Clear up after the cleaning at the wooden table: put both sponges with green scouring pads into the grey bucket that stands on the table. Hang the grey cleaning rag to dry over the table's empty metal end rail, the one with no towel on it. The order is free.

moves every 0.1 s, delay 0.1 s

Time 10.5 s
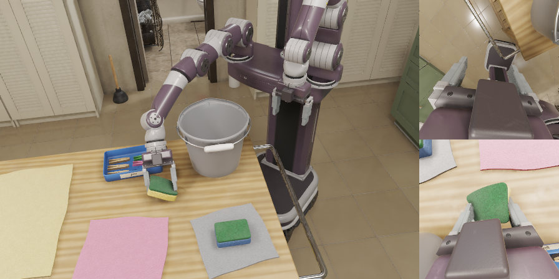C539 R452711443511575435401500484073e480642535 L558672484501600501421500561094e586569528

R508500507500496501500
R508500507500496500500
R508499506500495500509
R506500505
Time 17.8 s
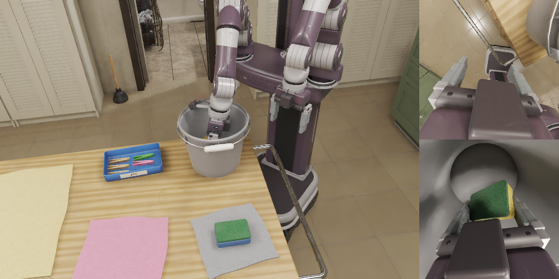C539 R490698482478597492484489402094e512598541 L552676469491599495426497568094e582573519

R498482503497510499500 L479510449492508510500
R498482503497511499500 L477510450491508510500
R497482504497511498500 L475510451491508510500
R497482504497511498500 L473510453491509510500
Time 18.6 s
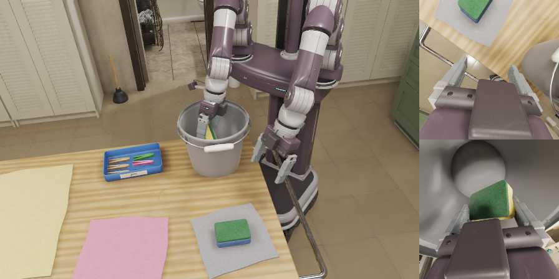C539 R488684484480597491456482412094e512590548 L530685431463591482446494584094e574594491

R497483505497511498500 L468511456491508511500
R497484505497510499500 L468511457491508511500
R497484504498510499500 L469512459491508510500
R497487503498508499500 L473513464492507509500
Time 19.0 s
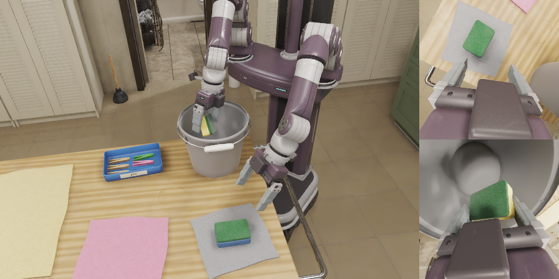C539 R487677486480597489442479421094e512586552 L516691412448583478457497590094e570613479

R498490503498505499500 L477513470494505508500
R499495503499503499500 L482510479495504507500
L488508488496503505500
L494504495
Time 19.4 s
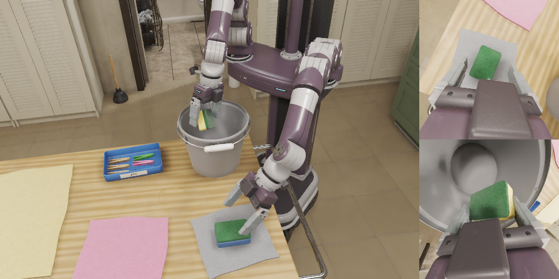C539 R486674486480597489436479426094e512585553 L507697400438575478466499594094e568630473

hold
L499498501
hold
R500500501500499500500
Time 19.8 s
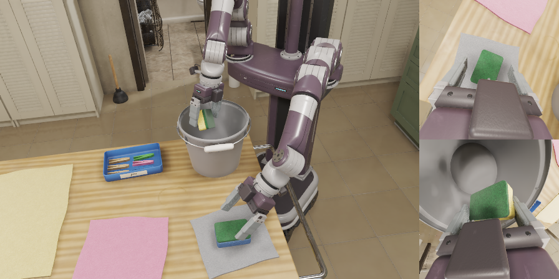C539 R486674486480597489436479426094e512585553 L506698399437574477465500594094e568631473

R501504500501496501500
R502510499502492502500
R503516499503488502500
R503520498504486502500
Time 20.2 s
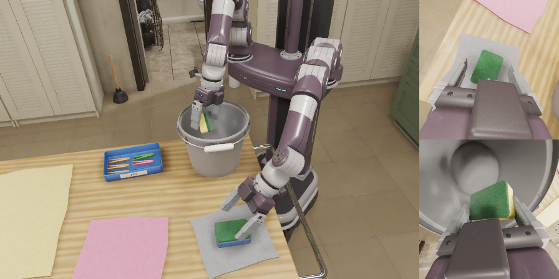C539 R487678486480597490445480419094e512587551 L506698399437574477465500594094e568631473

R503521498504485502500
R504521498504485502500
R504521498504485503500
R504521498504485503500
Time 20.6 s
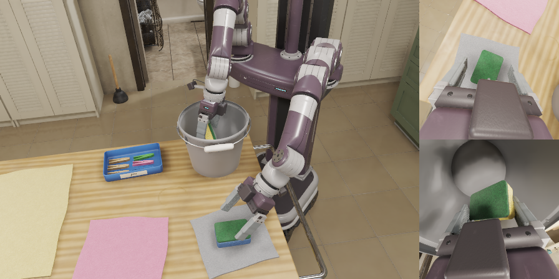C539 R489687484479597492465485408094e512592546 L506698399437574477465500594094e568631473

R504521498504485502500
R503520498504485502500
R503519498503486502500
R503515498502488502500
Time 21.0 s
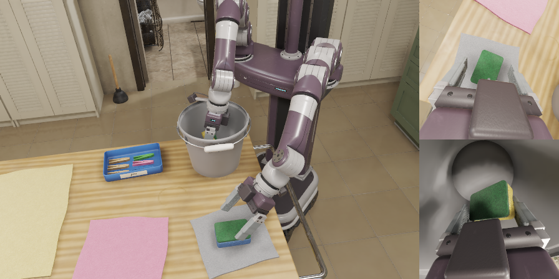C539 R490698482477597493489490401094e513598541 L506698399437574477465500594094e568631473

R502510499502492501500
R501507500501495501500
R501503500500497500500
hold
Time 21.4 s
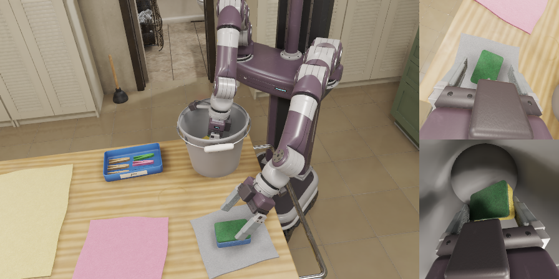C539 R491700482477597493496492400094e513600539 L506698399437574477465500594094e568631473

hold
R499499502500500500490
R499499502500500500490
R500499501500500500490
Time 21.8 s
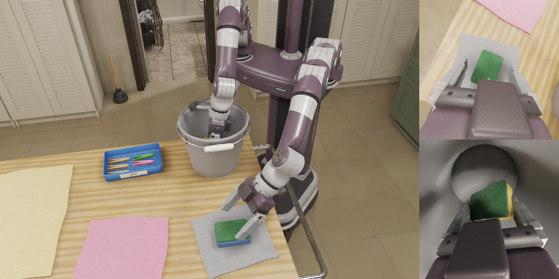C539 R491700482477597493497492400081e513600539 L506698399437574477465500594094e568631473

R500499501500500500490
R500499501500500500490
R500499502499501500490
R500499502499501500490
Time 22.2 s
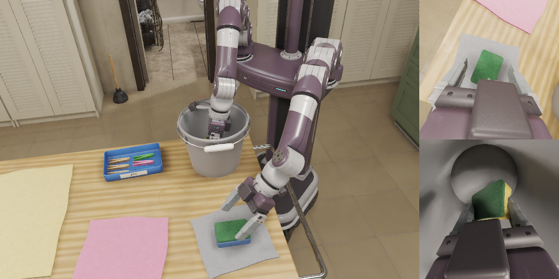C539 R491700482477597493496492400067e513600539 L506698399437574477465500594094e568631473

R500499501500500500490
R500499501500499500490
hold
R500499502500500500538
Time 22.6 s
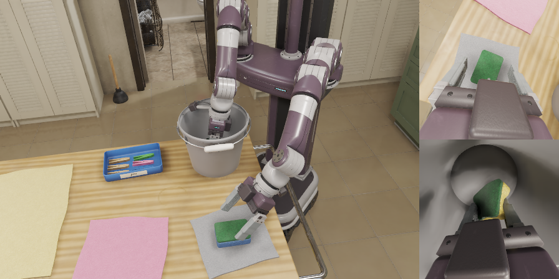C539 R491700482477597493497492400058e513600539 L506698399437574477465500594094e568631473

hold
hold
hold
hold
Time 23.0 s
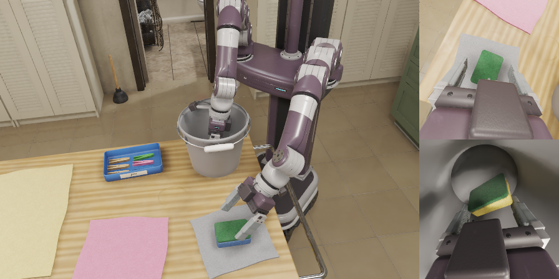C539 R491700482477597493496492400094e513600539 L506698399437574477465500594094e568631473

hold
R500502501
R500505501500501500500
R499507501500503500500
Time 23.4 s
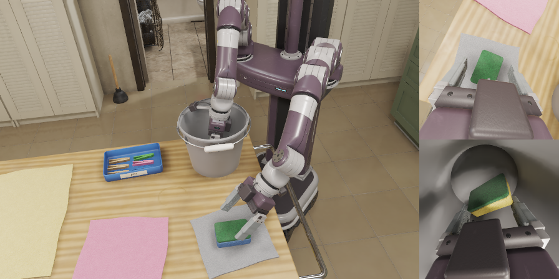C539 R491701482477597493496492400094e513601539 L506698399437574477465500594094e568631473

R499508502500506500500
R500509502500510500500
R500508502500513500500
R500507503500514500500
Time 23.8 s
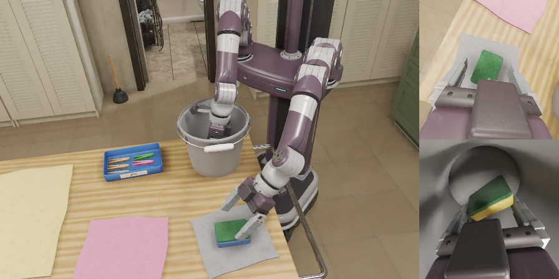C539 R491705482476597497482492402094e513604537 L506698399437574477465500594094e568631473

R500506503499515500500
R500505503500517500500
R500504503500518500500
R500502503500518500500
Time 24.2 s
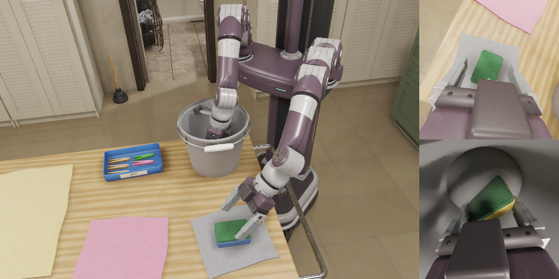C539 R491708483476597502459492409094e513607535 L506698399437574477465500594094e568631473

R500500503500516500500
R500499503500513500500
R500498502500510500500
R500499502500505500500
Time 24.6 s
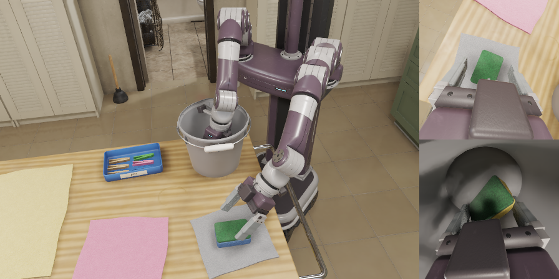C539 R491708483477597507440492420094e513609534 L506698399437574477465500594094e568631473

R500499501
hold
hold
R501501501499503499500
R501502500498507499500
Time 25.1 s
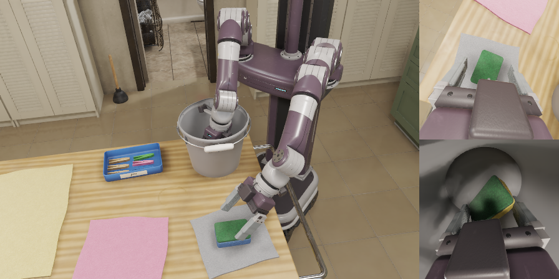C539 R491708483477597507439492421094e513609534 L506698399437574477465500594094e568631473

R500502500497511499500
R500502499496514499500
R501503499496517499500
R501503499496518500500
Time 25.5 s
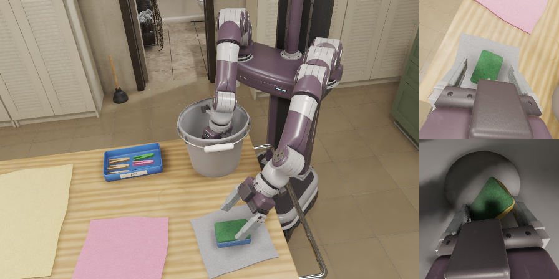C539 R492709482480598507424489436094e512610533 L506698399437574477465500594094e568631473

R500503499495518500500
R500503498496517500500
R500501499498511500500
hold
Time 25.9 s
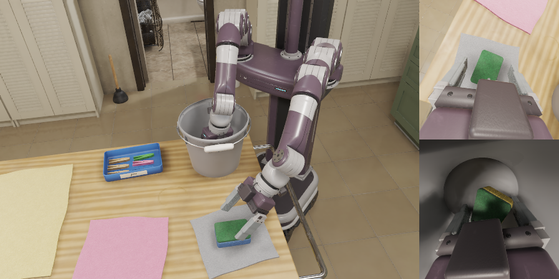C539 R492710481481598507411486456094e512612532 L506698399437574477465500594094e568631473

R500499502499500500500
hold
hold
R501488502499501500500
